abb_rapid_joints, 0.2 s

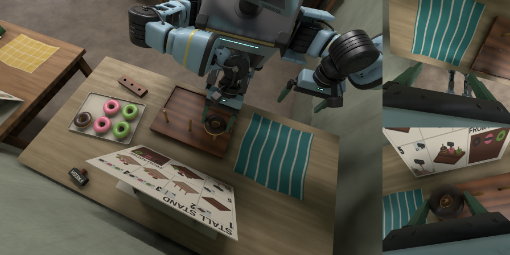R joints 145 10 -95 99 81 -87 93, 540 19 966, 50 -3 -87, -7 -100 0, 80. L joints 145 57 -78 119 -64 110 -112, 402 261 1025, 0 0 -100, 0 -100 0, 110. Torso joints 305. Base. Camera 821 25 1509, -40 -14 -91, -34 94 0
T_ROB_R: MoveAbsJ [145.1,9.9,-95.1,98.5,80.7,-86.8,92.8], vmax, fine, tool0;
T_ROB_R: g_MoveTo 79.7;
T_ROB_L: MoveAbsJ [144.6,57.0,-77.6,119.3,-64.2,109.5,-111.9], vmax, fine, tool0;
T_ROB_L: g_MoveTo 110.0;
Set_torso [304.9];
Set_base [0.0,0.0,0.0];

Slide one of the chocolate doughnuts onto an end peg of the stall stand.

T_ROB_R: MoveAbsJ [144.7,8.5,-96.5,98.2,79.9,-85.2,93.9], vmax, fine, tool0;
T_ROB_R: g_MoveTo 77.7;
T_ROB_L: MoveAbsJ [144.6,57.0,-77.6,119.3,-64.1,109.6,-111.9], vmax, fine, tool0;
